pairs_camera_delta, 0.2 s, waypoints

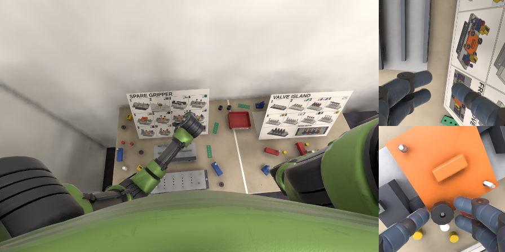R 697 173 875, -11 37 92, -94 -33 2, 28, tips 0 -23 145, 12 22 147, -12 22 146. L 2 26 903, -1 39 92, -9 -92 39, 22, tips 0 20 146, 12 -19 147, -12 -19 146. Base. Head -4 67. Camera 965, 0 -39 -92

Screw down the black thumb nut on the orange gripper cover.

R: position x=+1 y=+0 z=+0 rotation rx=+0.4 ry=-9.4 rz=-24.3 grip=-5 thumb thumb_x=+0 thumb_y=+4 thumb_z=+0 index index_x=+0 index_y=-5 index_z=+0 middle middle_x=+0 middle_y=-4 middle_z=+0 | L: position x=+0 y=+0 z=+0 grip=-1 thumb thumb_x=+0 thumb_y=+0 thumb_z=+0 index index_x=+0 index_y=+0 index_z=+0 middle middle_x=+0 middle_y=+0 middle_z=-1 | base forward=+0 left=+0 turn_left=+0.0
